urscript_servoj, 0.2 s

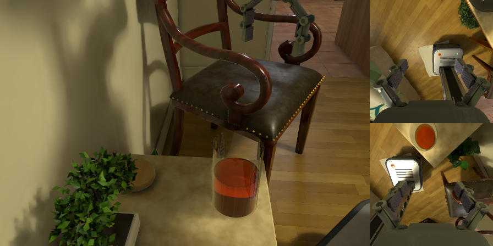R joints -39 70 127 51 -70 38, 279 -335 861, 0 0 -100, 0 -100 0, 106. L joints 1 0 107 0 -108 0, 423 216 861, 0 0 -100, 0 -100 0, 106. Torso joints 793. Camera 763 17 1067, -51 -67 -54, -78 62 -3
servoj([-0.6875, 1.2286, 2.2232, 0.8891, -1.2161, 0.6553]) # right
rq_move(0) # right
servoj([0.0197, 0.0000, 1.8642, 0.0000, -1.8834, 0.0000]) # left
rq_move(0) # left
set_torso([0.793])

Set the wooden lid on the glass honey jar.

servoj([-0.6894, 1.2328, 2.2218, 0.8924, -1.2121, 0.6558]) # right
servoj([0.0218, -0.0008, 1.8629, -0.0019, -1.8851, -0.0005]) # left
